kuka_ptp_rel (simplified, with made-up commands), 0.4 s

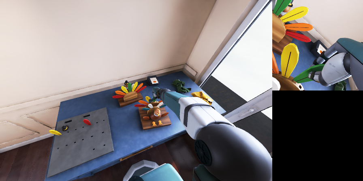R joints -71 34 98 5 -9, 265 611 249, 13 8 -99, 21 97 11, 2, tips 15 37 124, 21 53 126, 4 55 125. Torso joints 667. Base. Head 70 50. Camera -34 245 855, 22 60 -77, 94 -34 0

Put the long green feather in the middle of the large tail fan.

PTP_REL {A1 0.16, A2 0.94, A3 0.30, A4 -1.22, A5 -0.12}
GRIP(0.0)
